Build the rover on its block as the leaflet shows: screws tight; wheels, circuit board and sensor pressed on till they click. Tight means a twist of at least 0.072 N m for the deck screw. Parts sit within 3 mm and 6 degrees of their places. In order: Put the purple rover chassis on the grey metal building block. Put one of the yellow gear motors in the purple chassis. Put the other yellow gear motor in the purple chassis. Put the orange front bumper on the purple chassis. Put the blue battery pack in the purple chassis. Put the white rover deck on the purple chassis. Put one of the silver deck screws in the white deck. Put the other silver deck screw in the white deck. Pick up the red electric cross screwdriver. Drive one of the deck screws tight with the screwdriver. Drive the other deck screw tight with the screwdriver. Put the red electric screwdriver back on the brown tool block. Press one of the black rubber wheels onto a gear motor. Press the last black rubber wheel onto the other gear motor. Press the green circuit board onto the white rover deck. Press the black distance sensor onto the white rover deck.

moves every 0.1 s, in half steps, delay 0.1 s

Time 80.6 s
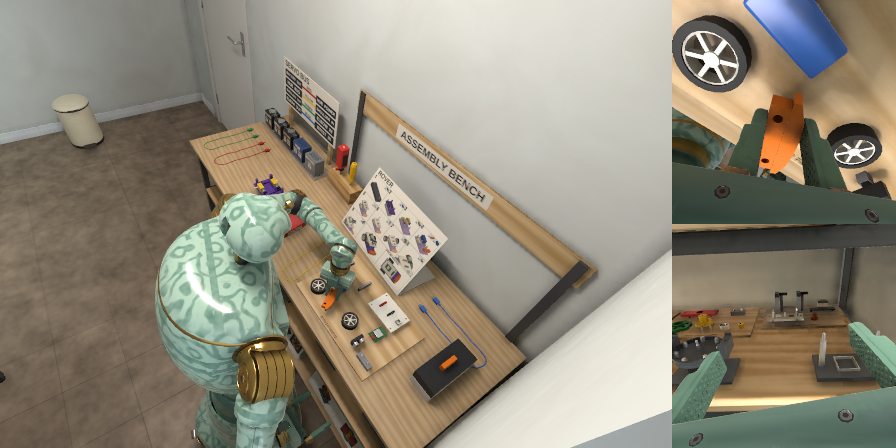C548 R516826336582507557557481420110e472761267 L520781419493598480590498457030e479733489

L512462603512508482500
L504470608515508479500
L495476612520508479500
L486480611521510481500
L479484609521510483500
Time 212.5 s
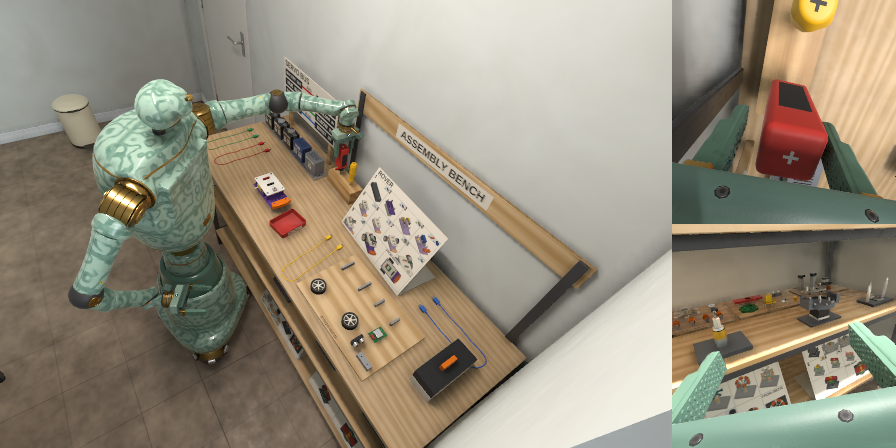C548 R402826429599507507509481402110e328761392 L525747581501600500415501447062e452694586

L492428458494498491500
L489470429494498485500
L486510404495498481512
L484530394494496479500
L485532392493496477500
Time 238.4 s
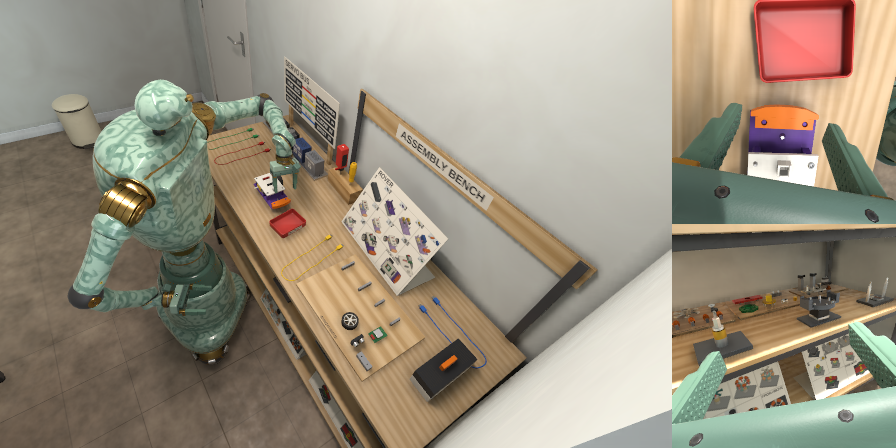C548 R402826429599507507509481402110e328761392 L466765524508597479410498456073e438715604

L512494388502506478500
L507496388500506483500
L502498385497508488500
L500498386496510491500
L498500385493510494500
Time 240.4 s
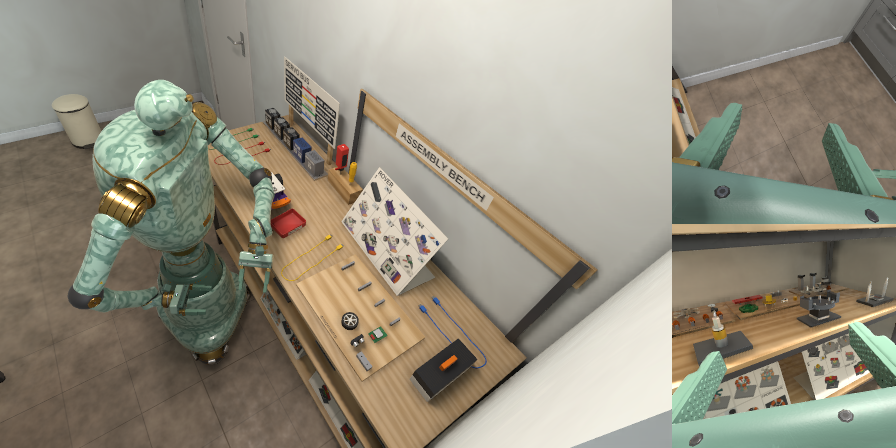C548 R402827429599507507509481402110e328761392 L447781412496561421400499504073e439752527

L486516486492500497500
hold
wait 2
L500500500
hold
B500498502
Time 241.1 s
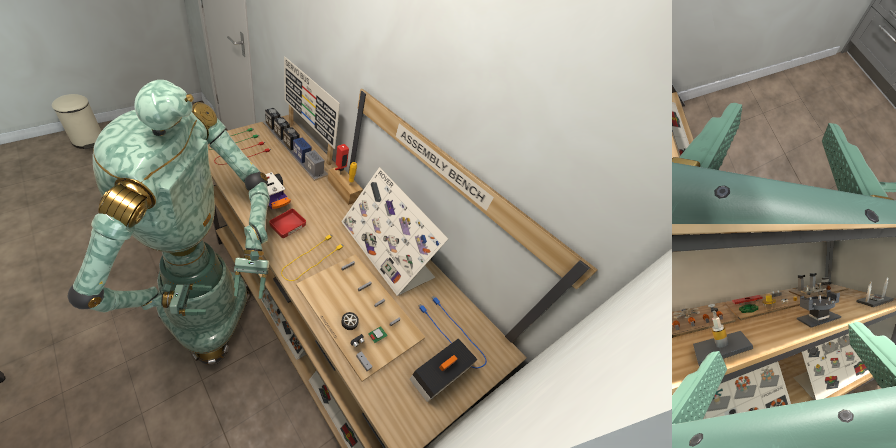C548 R402826429599507507509481402110e328761392 L445783410497558419400500504073e437754527

B501494507
B501489512
B501484517
B502479521
B503475526
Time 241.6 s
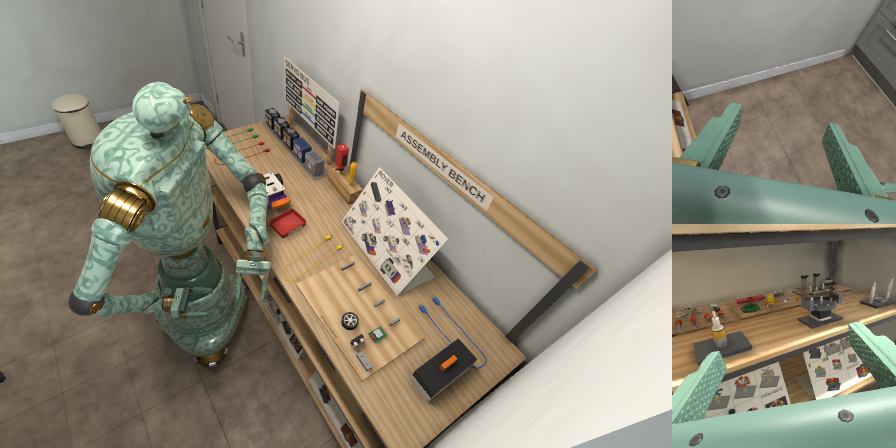C548 R404826424599507512513481403110e333761384 L449783408501558418400501499073e434754524

B503471531
B504466535
B505462539
B505459542
B505456546
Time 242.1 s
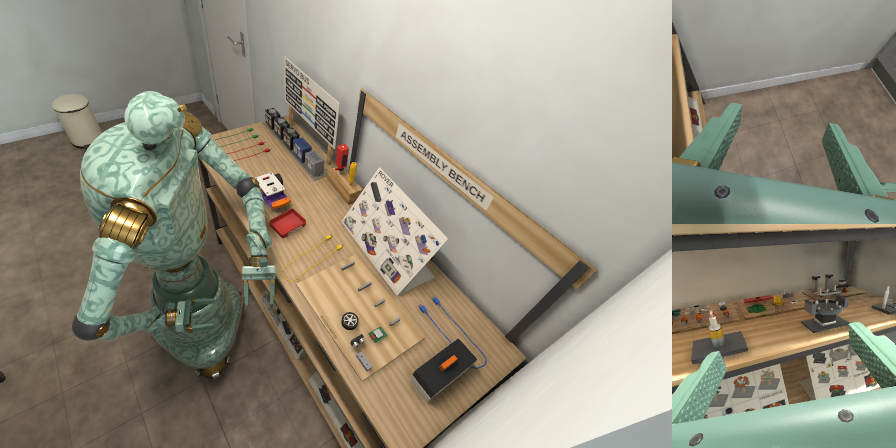C548 R412826412596507525526481405110e347761363 L459783402512558419401500486073e429754515

B506453549
B507451551
B507449554
B507447556
B507445557
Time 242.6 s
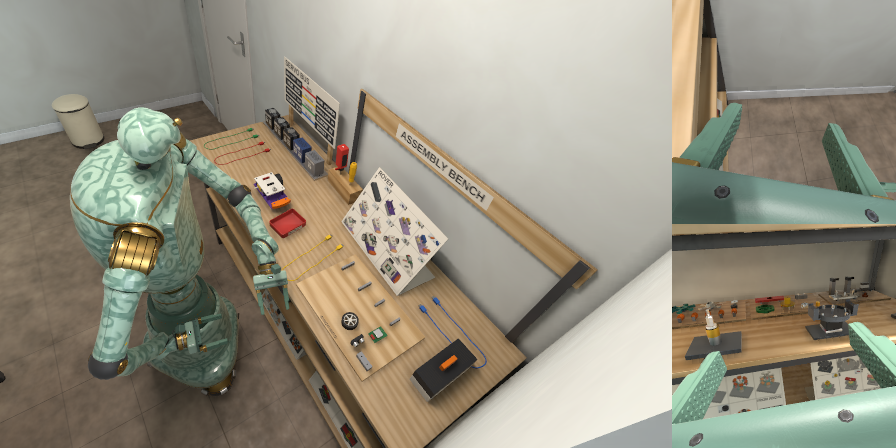C548 R426826398590507544544481412110e372761336 L474783396527558423406500467073e423754502

B508444558
B508443560
B508443560
B508443559
B508444559
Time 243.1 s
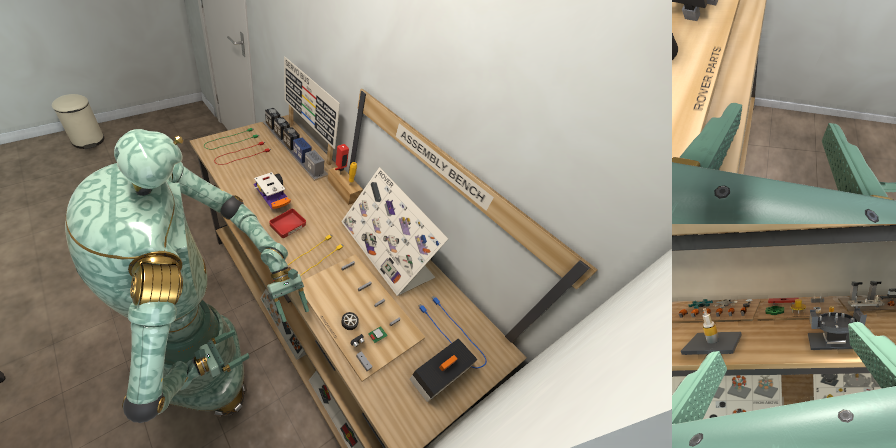C548 R446826385578507562562481424110e406761313 L493783394543558431415501447073e420754485

B507445558
B507446556
B507447554
B507450552
B506453550
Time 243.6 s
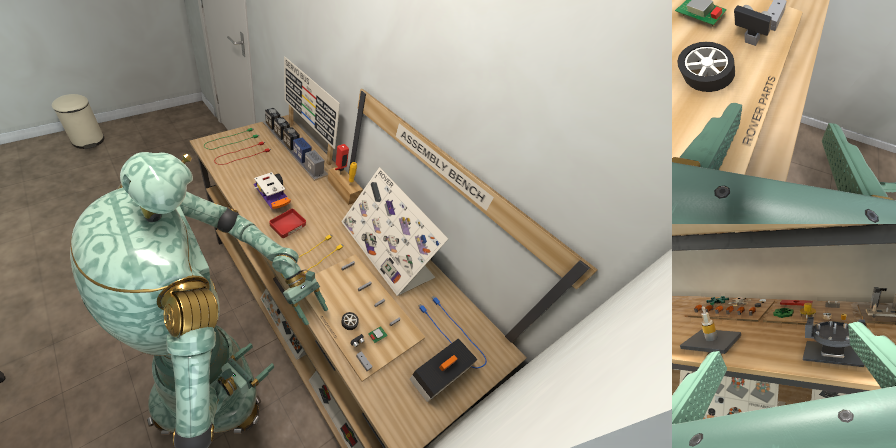C548 R466827376564507577577481438110e442761298 L510783395556558441428501431073e420754469

B505455547
B505458544
B505462540
B504466536
B503469532
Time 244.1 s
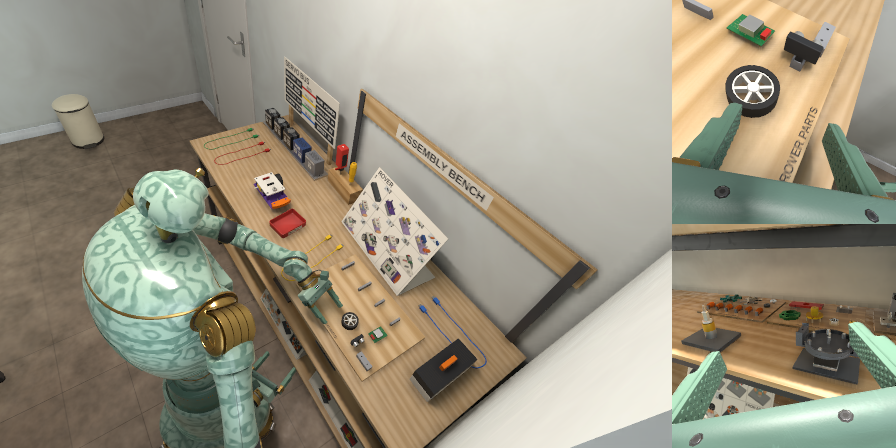C548 R483827373551507586585481451110e471761292 L523783398565558451439500420073e422754458

B503473527
B503478523
B502483518
B501487513
B501492508
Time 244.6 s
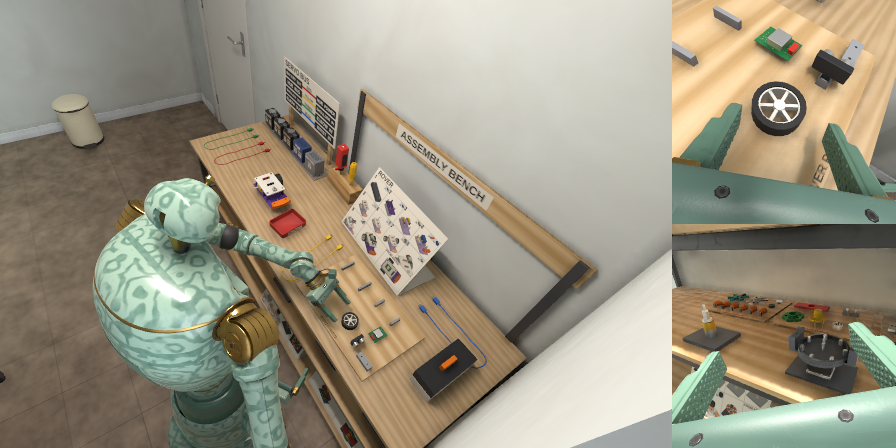C548 R491827372544507590589481458110e486761290 L529783401569558456446500416073e424754452

hold
hold
hold
hold
hold
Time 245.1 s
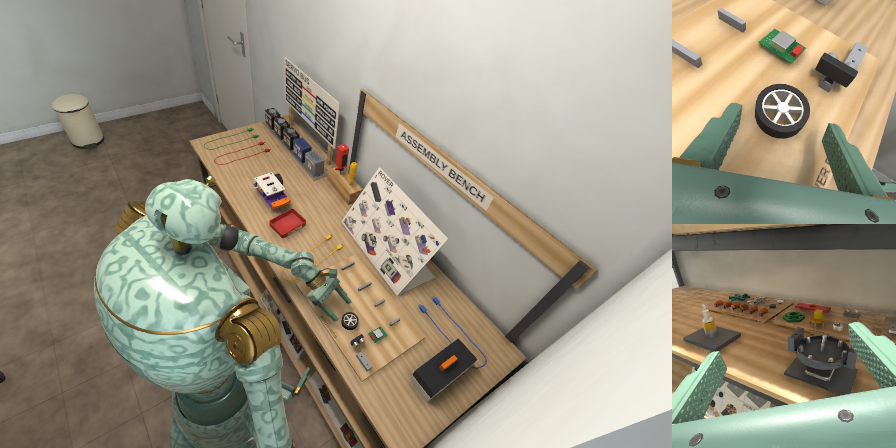C548 R492826372543507590589481459110e487761290 L530783401569558457446500416073e424754452

hold
hold
L513510490
L528522483
L529526482
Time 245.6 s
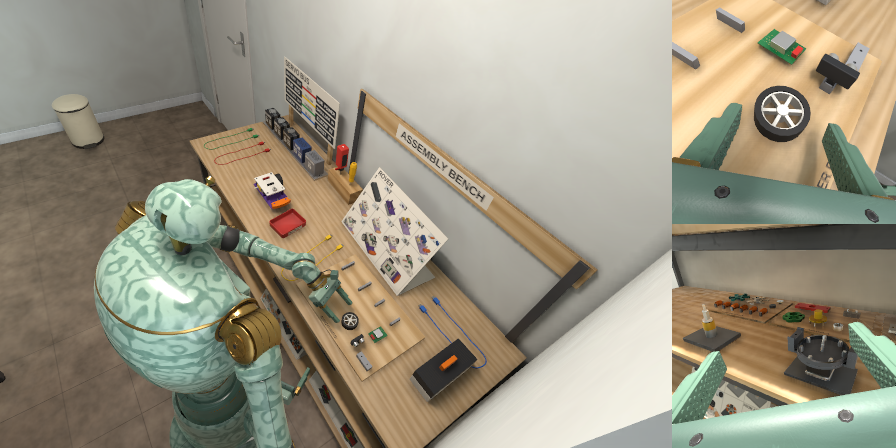C548 R492826372543507590589481459110e487761290 L533785399569558456446500416073e427754449

L521522487
L512518491
L510514492
L509512494
L509510494
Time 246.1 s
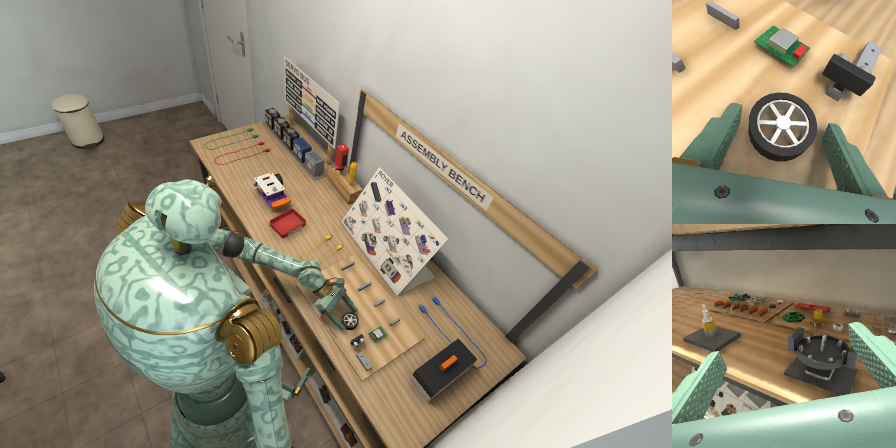C548 R492826372543507590589481459110e487761290 L537790397569558456446500416073e430754443

L507510497
L505508496
hold
hold
hold
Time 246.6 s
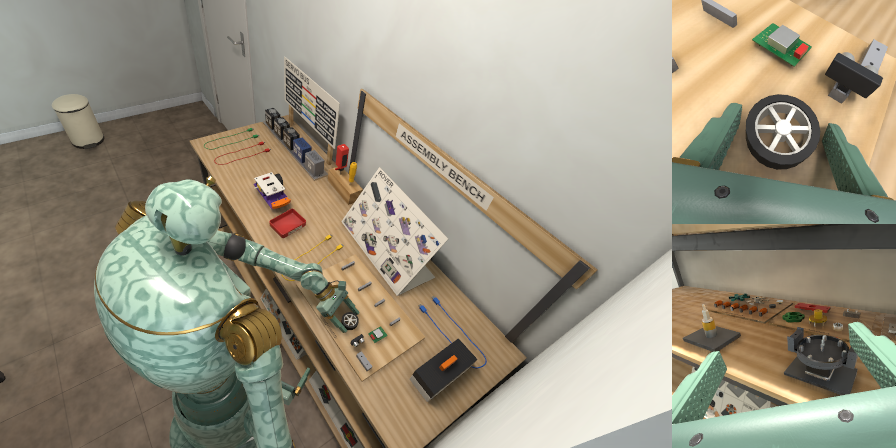C548 R492826372543507590589481459110e487761290 L538792396569558457446500416073e431754441

L499500503500498500474
hold
L500498500
hold
hold
hold
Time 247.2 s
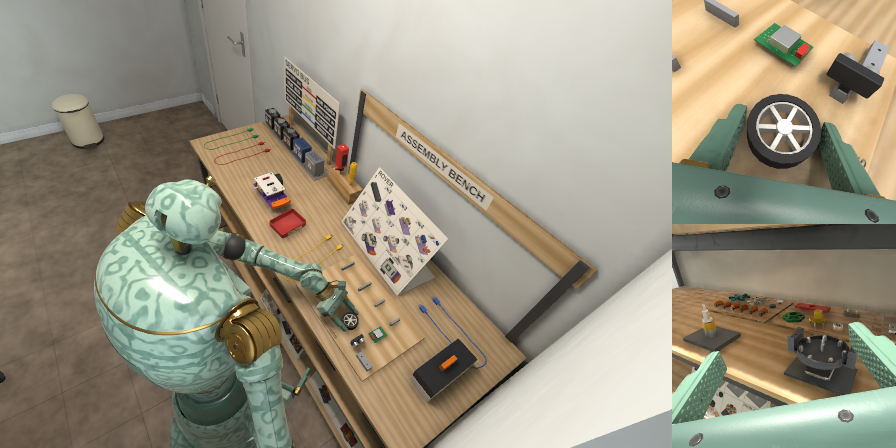C548 R492826372543507590589481459110e487761290 L538792396569558457447500415059e431754441

hold
hold
L500480500
L500460500
L497446503496494506500
L492440507490486513500
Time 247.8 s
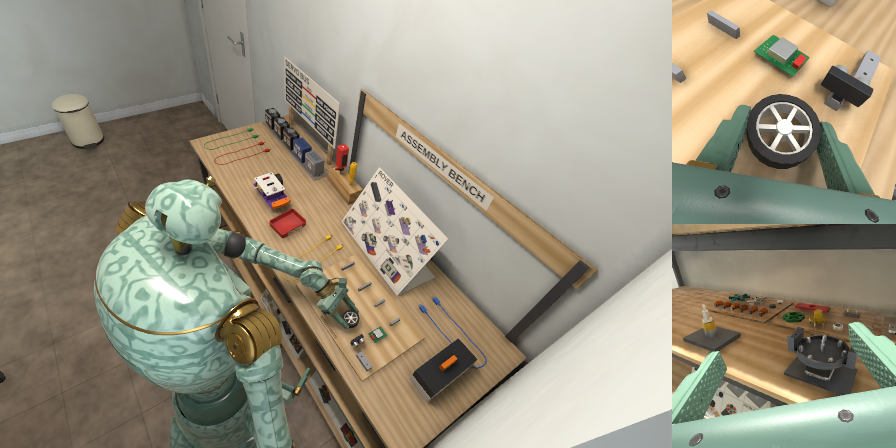C548 R492826372543507590589481459110e487761290 L538785396569558458449499414059e431752444

L484446519485478517500
L478458532484474519500
L473466541485472521500
L469472542485472521500e488482541
L467476543487472520500e489480543
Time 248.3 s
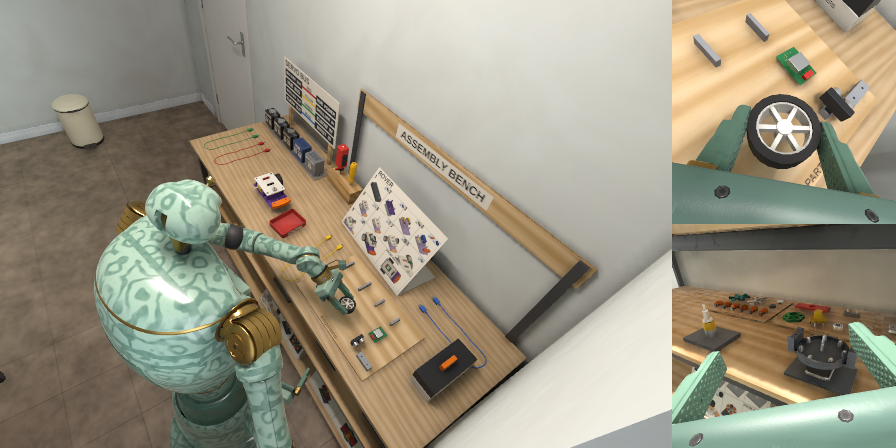C548 R492826372543507590589481459110e487761290 L532774405568565465472479406059e429749453

L468478545487472522500e490474545
L466480545487470522500e492472544
L466482545489470521500e490466545
L466484545488470520500e489466543
L464486546488468520500e487470537
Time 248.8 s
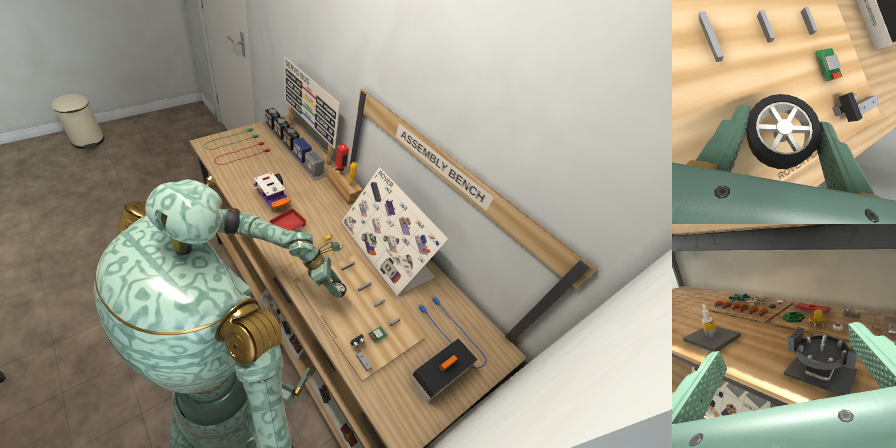C548 R492826372543507590589481459110e487761290 L523769417563574475503466406059e426742464

L465488548490468519500e487468537
L465488548490468519500e486466536
L464490546490468519500e485468534
L464490546490468517500e483466534
L464492546491466516500e482472531
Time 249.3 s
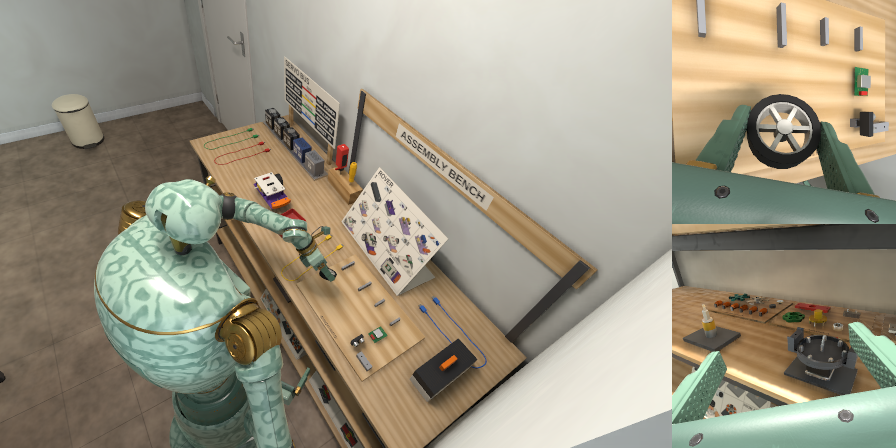C548 R492827372543507590589481459110e487761290 L514766429556582485537460416059e421734474

L465492548491466514500e480478525
L465492548492466514500e479472528
L463494547492466514500e479470528
L463494547492464512500
L463496549492464512500
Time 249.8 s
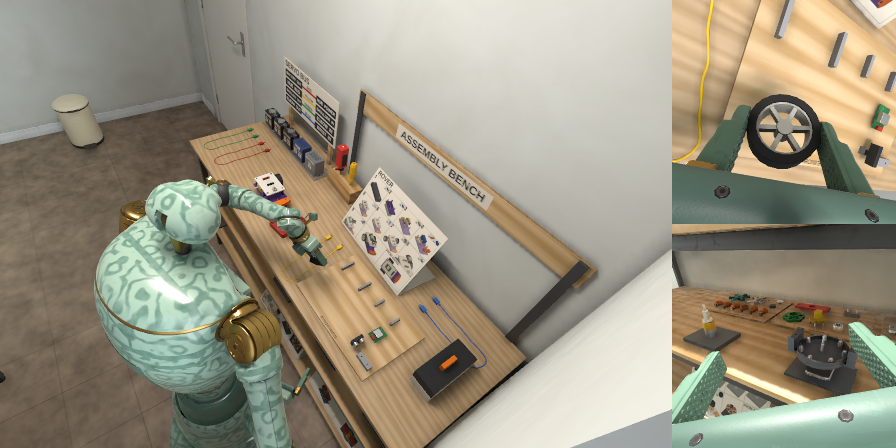C548 R492826372543507590589481459110e487761290 L504765442549587496566460436059e415728481

L465496548491464510500
L464496546491464510500e473484519
L463498547492464507500e470476522
L463498547492464507500
L463498549491464506500
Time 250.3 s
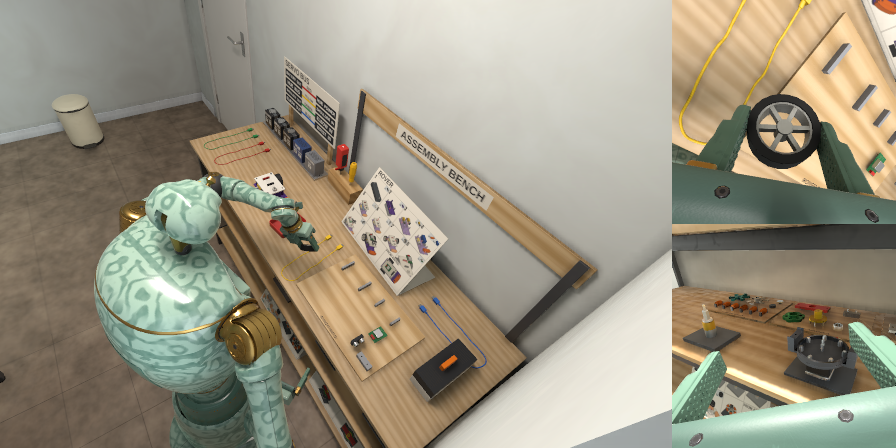C548 R492827372543507590589481459110e487761290 L495764455542591504586462465059e407724486

L463498549491464506500
L463500549493464503500
L463500549493462503500
L461500550492462501500
L463498549491464499500
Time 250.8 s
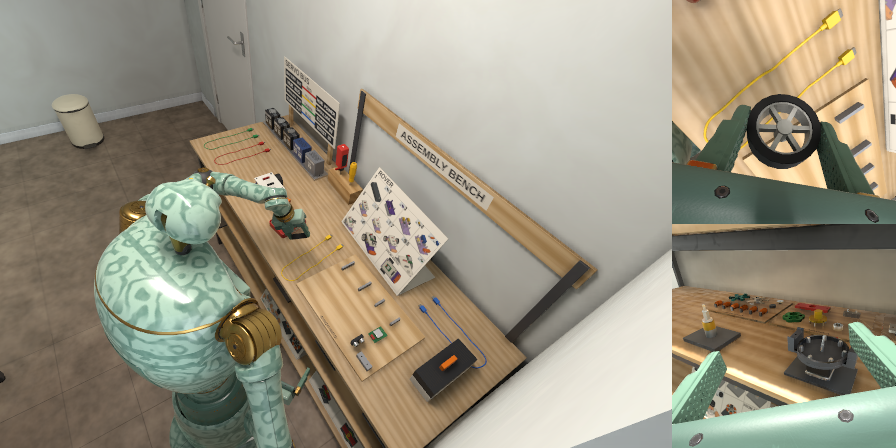C548 R492826372543507590589481459110e487761290 L485764469537592510593463499059e397724489

L463498547491464499500
L463500547491464499500
L463500549490464497500
L463500549490464495500
L463498549489464494500
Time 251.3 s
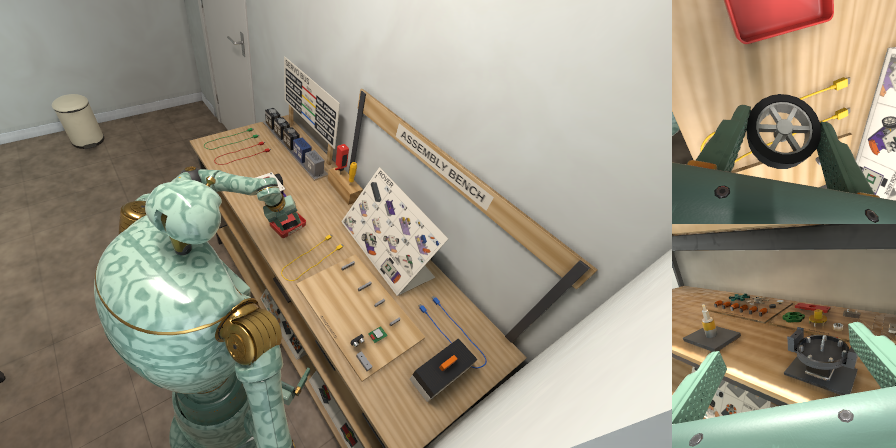C548 R492826372543507590589481459110e487761290 L475764482536593513586462534059e386726491

L463500549489464494500
L463500549489464494500
L463500549488464492500
L465498548487466490500
L465498548487466490500
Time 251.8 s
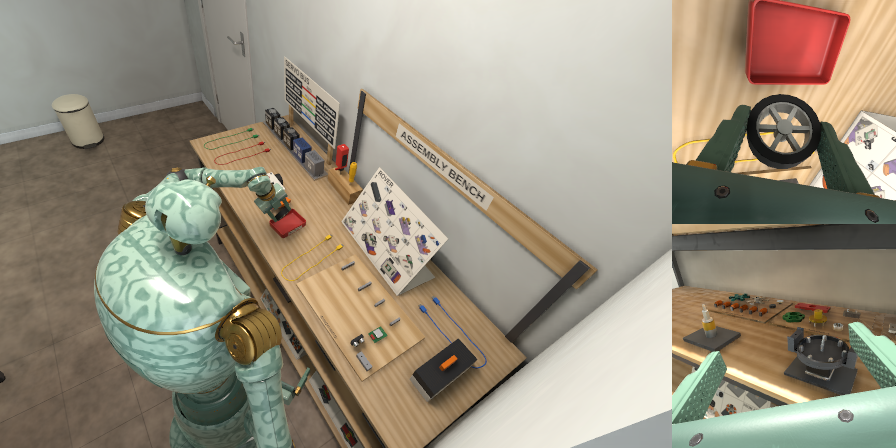C548 R492826372543507590589481459110e487761290 L466764495538592514567462564059e374728490

L465498548486466491500
L465500548485466489500
L465500548487468488500
L464500546487468488500
L464500546484468487500
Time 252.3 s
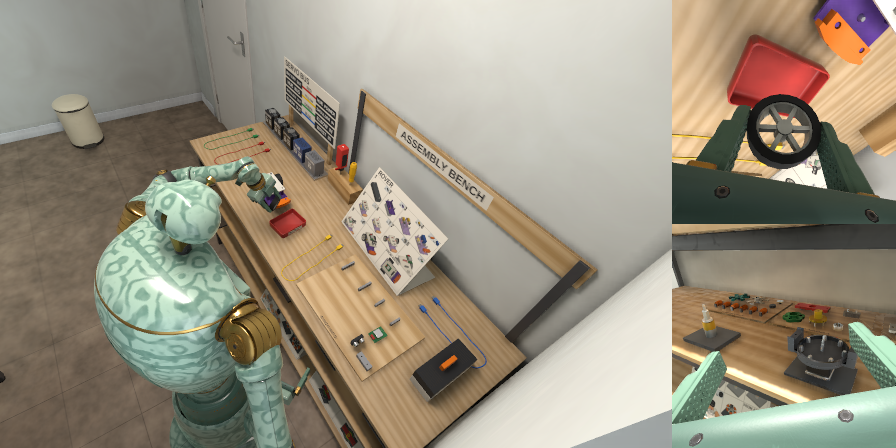C548 R492826372543507590589481459110e487761290 L456764508543589514540467585059e363730488

L465500548484468487500
L465500548484470487500
L465500548482470486500
L467502547482470486500
L467502547482468486500
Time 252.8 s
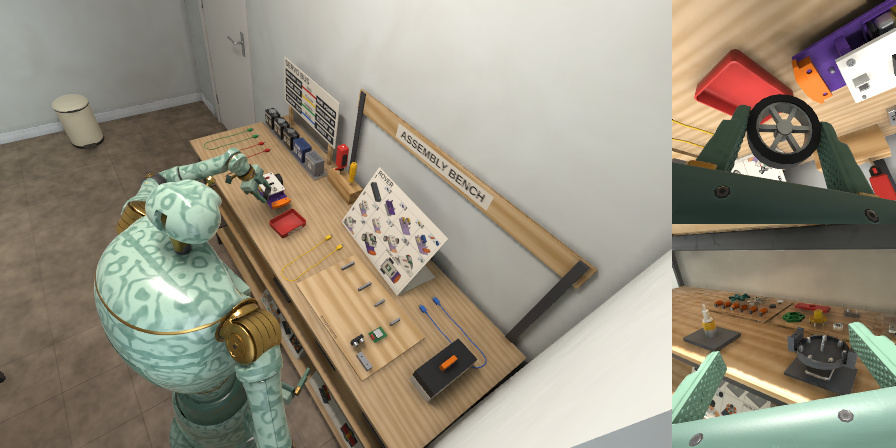C548 R492826372543507590589481459110e487761290 L447765521550586513510480597059e355732485

L467502547482470486500
L464502546482470488500
L465504548482470488500
L465506548482470486500
L467508547482470486500
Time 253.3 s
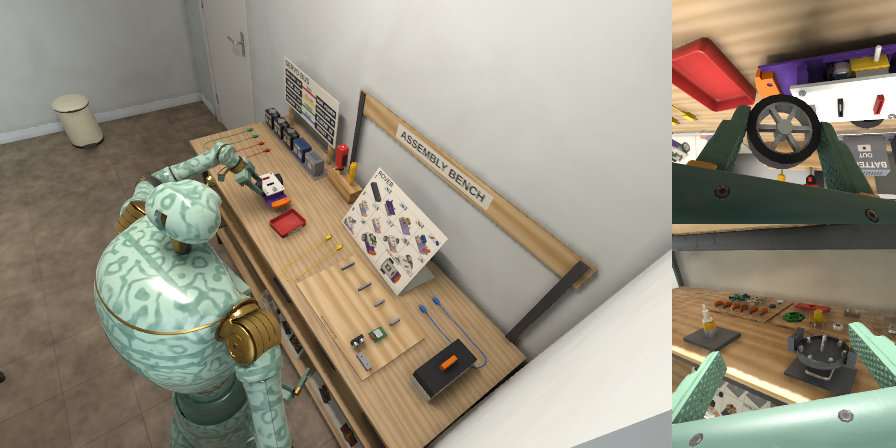C548 R492826372543507590589481459110e487761290 L438766534557581513481498598059e351733483

L464510546480470488500
L466512545480470488500
L466518545480470488500
L468524545481470490500
L471530541482470492500
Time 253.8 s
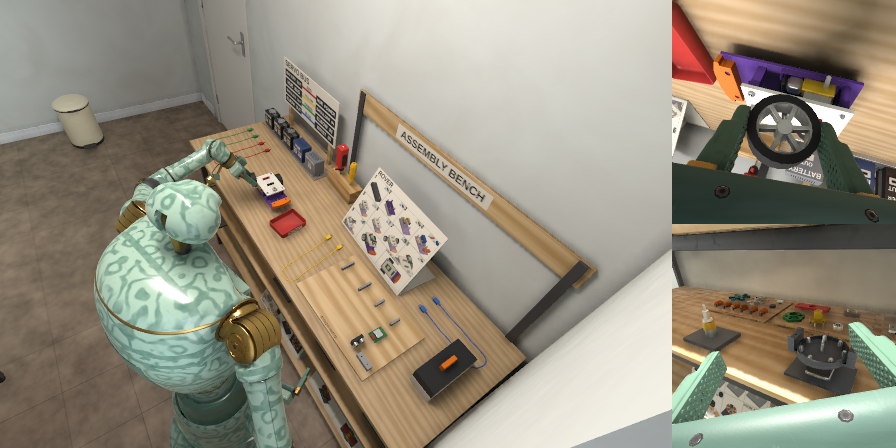C548 R491826372543507590589481459110e487761290 L429770546562578514456519588059e351736482

L481534527487478494500
L488532513492488497500
L496520506497494499500
hold
hold
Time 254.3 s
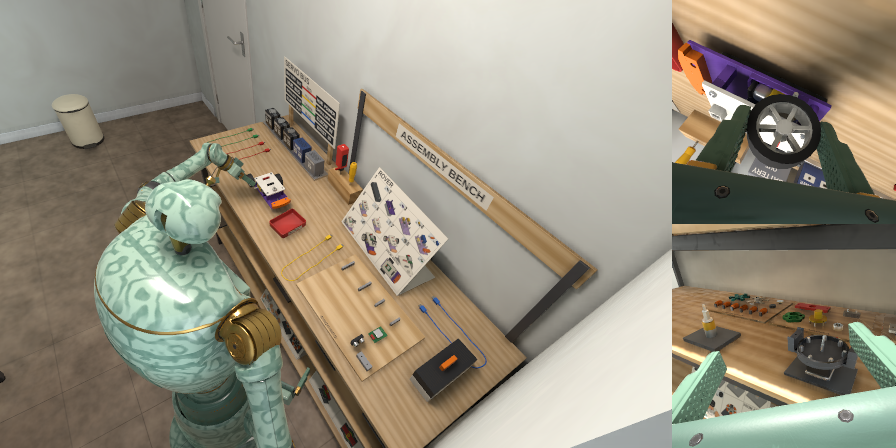C548 R492826372543507590589481459110e487761290 L427777551562577516447527580059e353738481

L499498498
L499502498
L498526494
L497552488501500502500e505528485
L496558491
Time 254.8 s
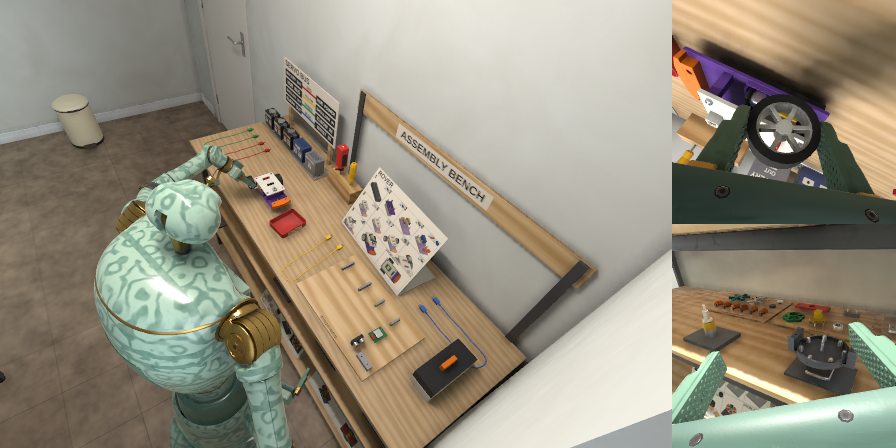C548 R492826372543507590589481459110e487761290 L426782549562577516447526581059e353741480

L499546496
L500524500
hold
hold
hold
L500500500
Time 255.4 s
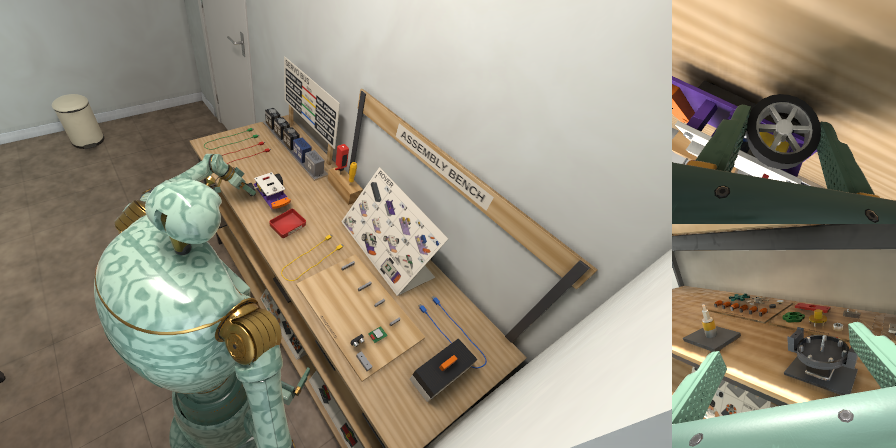C548 R492826372543507590589481459110e487761290 L426789549561577516447526581059e354744478

L503500501498498501500
L506500504
L509498505
L509498505
L509500505
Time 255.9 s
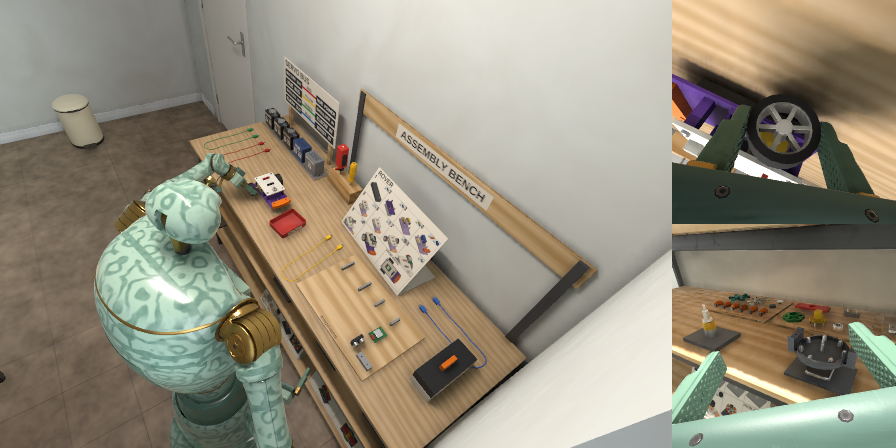C548 R492826372543507590589481459110e487761290 L428789550561578516446526580059e356743479

L509500507
L507500506
hold
L502500499
hold
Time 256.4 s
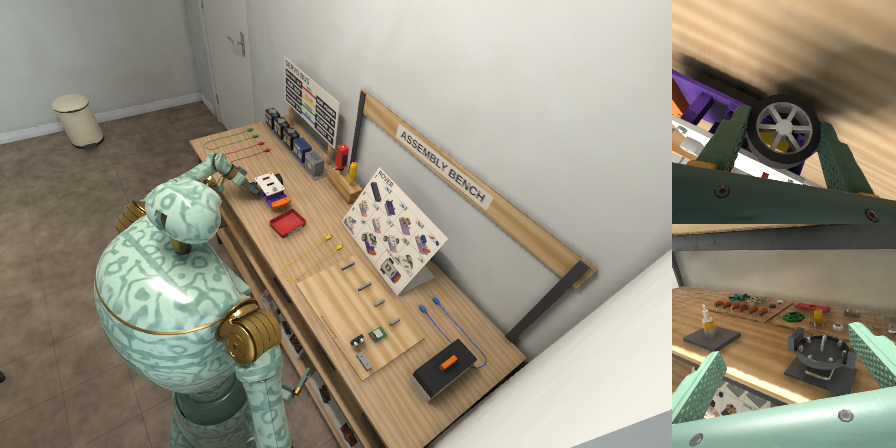C548 R491826372543507590589481459110e487761290 L429789551561578516446526580059e358743480

hold
hold
L500500500500500500511
hold
hold
L500498500
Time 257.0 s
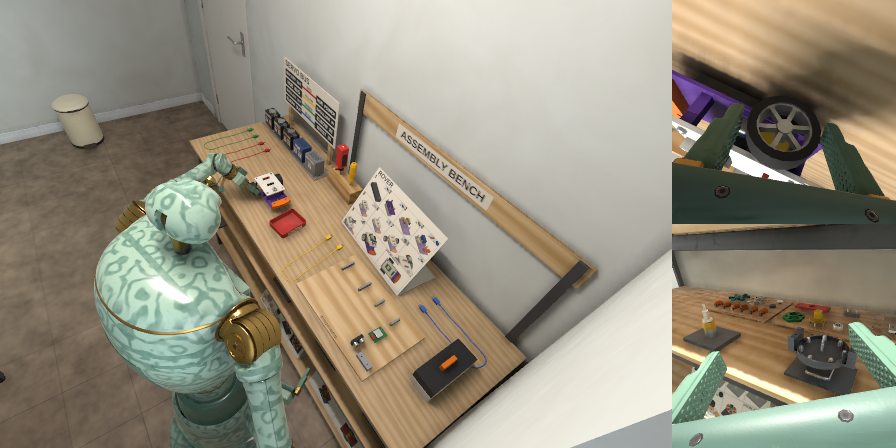C548 R492826372543507590589481459110e487761290 L429789551561578516446526580070e358743480

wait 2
L488484496
L476470494503502501500
L474466493508508503500
L478470494512516508500
L484476498518524512500
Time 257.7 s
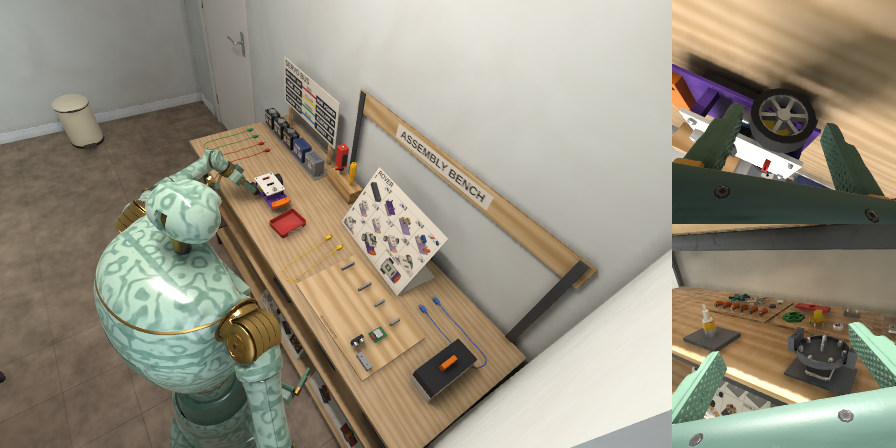C548 R491826372543507590589481459110e487761290 L425783550560578517448522583070e352740480

L489484500520528513500
L494486500520530513500
L496486500521530515500
L497484503521530515500
L500486504518530514540
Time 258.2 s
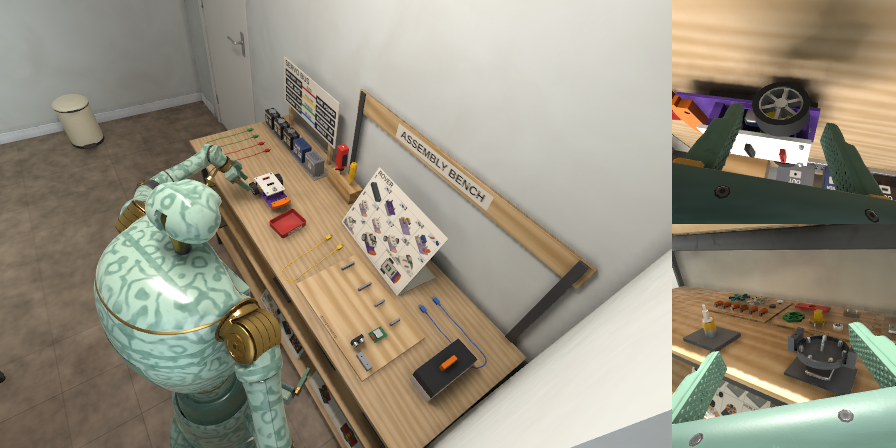C548 R492826372543507590589481459110e487761290 L423779550554582517471499596070e351735482

L502486506518530514500
L504486505518530514500
L506486504518530514500
L505488507517530517500
L507490506517530515500
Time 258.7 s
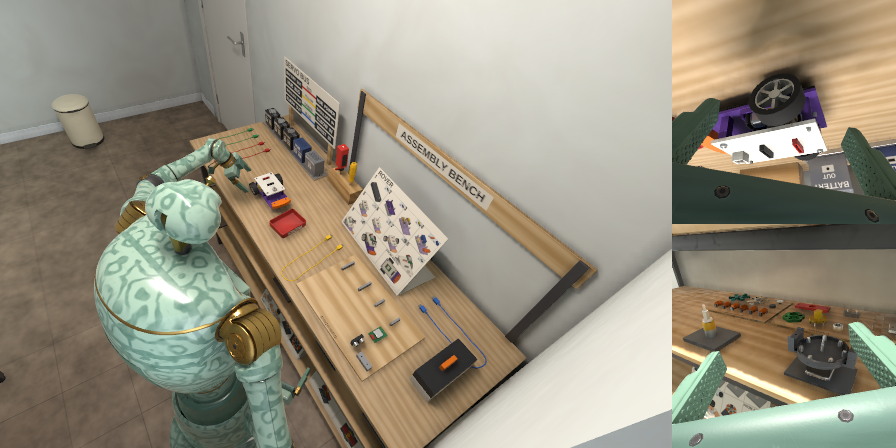C548 R492826372543507590589481459110e487761290 L424776552547586517500480598110e353731485

L507490508517532515500
L507488506517532515500
L507488506515532516500
L507490506515532516500
L509490507514532514500
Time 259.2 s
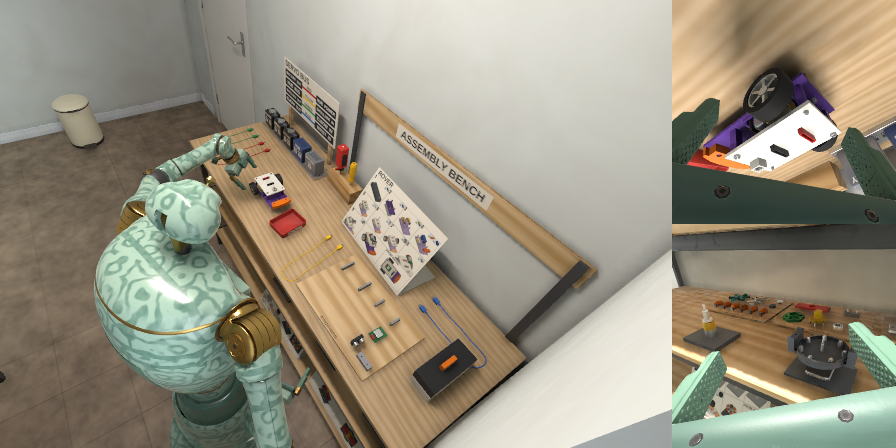C548 R491826372543507590589481459110e487761290 L425773553540590517532469589110e358727488

L509488507514532514500
L507488506512532515500
L507490506513534516500
L509492507513534516500
L509494507512532515500
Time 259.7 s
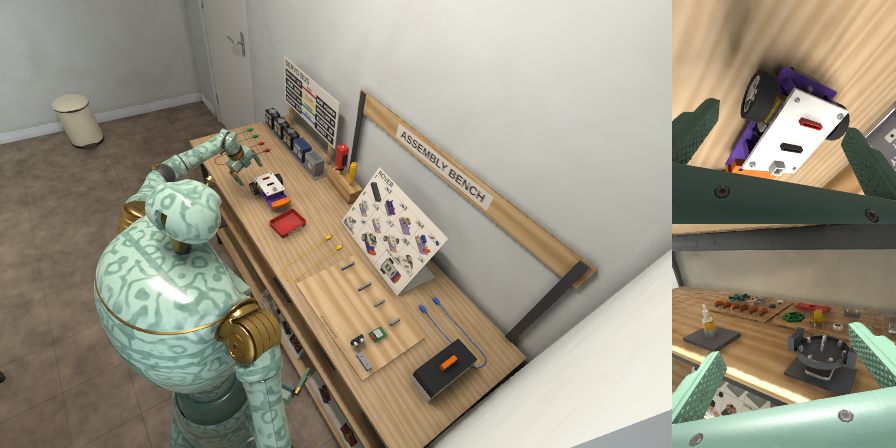C548 R492826372543507590589481459110e487761290 L428771555532593518562465570110e363723491

L511496506510530513500
L513504506508524510500
L515510505505514507500
L510508503
hold
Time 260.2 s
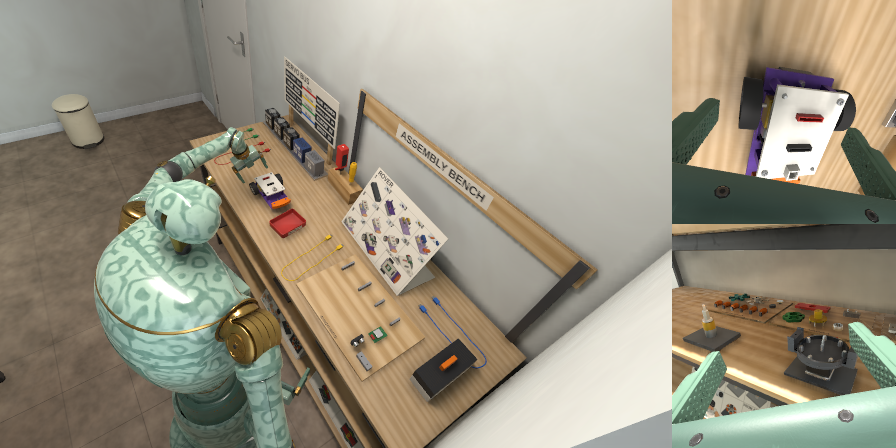C548 R492826372543507590589481459110e487761290 L431772557527595518579468553110e369722492

hold
hold
L508520499502500499500
L516540496
L516540496503498501500
